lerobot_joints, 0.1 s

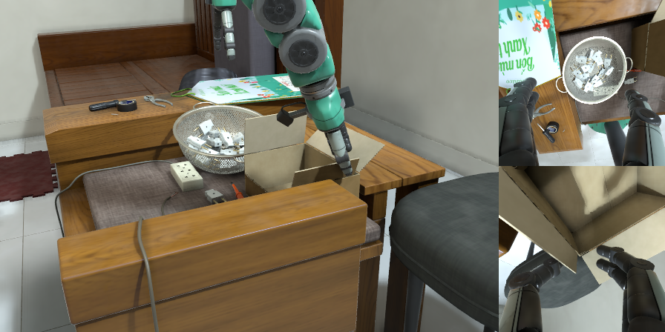R joints -22 29 11 12 23 7 -93, 849 -75 128, 40 16 -90, 23 93 27, 43, tips 0 -31 146, 12 30 146, -12 30 146. L joints 9 21 -1 16 1 17 78, 723 312 276, 0 0 -100, -7 -100 0, 126, tips 0 75 145, 12 -74 147, -12 -74 147. Camera 495 -823 449, 22 90 -38, 97 -25 -4
{"right_j1.pos": -22.2, "right_j2.pos": 29.0, "right_j3.pos": 11.0, "right_j4.pos": 12.1, "right_j5.pos": 22.7, "right_j6.pos": 7.4, "right_j7.pos": -92.6, "right_grip.pos": 34, "right_thumb_x.pos": 0.0, "right_thumb_y.pos": -30.9, "right_thumb_z.pos": 145.5, "right_index_x.pos": 11.5, "right_index_y.pos": 29.6, "right_index_z.pos": 146.5, "right_middle_x.pos": -11.5, "right_middle_y.pos": 29.6, "right_middle_z.pos": 146.5, "left_j1.pos": 9.4, "left_j2.pos": 21.4, "left_j3.pos": -0.9, "left_j4.pos": 16.0, "left_j5.pos": 1.0, "left_j6.pos": 17.4, "left_j7.pos": 77.6, "left_grip.pos": 100, "left_thumb_x.pos": 0.0, "left_thumb_y.pos": 75.2, "left_thumb_z.pos": 145.4, "left_index_x.pos": 11.5, "left_index_y.pos": -74.1, "left_index_z.pos": 146.5, "left_middle_x.pos": -11.5, "left_middle_y.pos": -74.1, "left_middle_z.pos": 146.5}

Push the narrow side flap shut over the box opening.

{"right_j1.pos": -25.2, "right_j2.pos": 28.8, "right_j3.pos": 12.1, "right_j4.pos": 12.1, "right_j5.pos": 20.7, "right_j6.pos": 7.5, "right_j7.pos": -89.9, "right_grip.pos": 35, "right_thumb_x.pos": 0.0, "right_thumb_y.pos": -30.7, "right_thumb_z.pos": 145.5, "right_index_x.pos": 11.5, "right_index_y.pos": 29.8, "right_index_z.pos": 146.9, "right_middle_x.pos": -11.5, "right_middle_y.pos": 29.8, "right_middle_z.pos": 146.9, "left_j1.pos": 9.4, "left_j2.pos": 21.4, "left_j3.pos": -0.9, "left_j4.pos": 16.0, "left_j5.pos": 1.0, "left_j6.pos": 17.4, "left_j7.pos": 77.6, "left_grip.pos": 100, "left_thumb_x.pos": 0.0, "left_thumb_y.pos": 75.2, "left_thumb_z.pos": 145.4, "left_index_x.pos": 11.5, "left_index_y.pos": -74.1, "left_index_z.pos": 146.5, "left_middle_x.pos": -11.5, "left_middle_y.pos": -74.1, "left_middle_z.pos": 146.5}
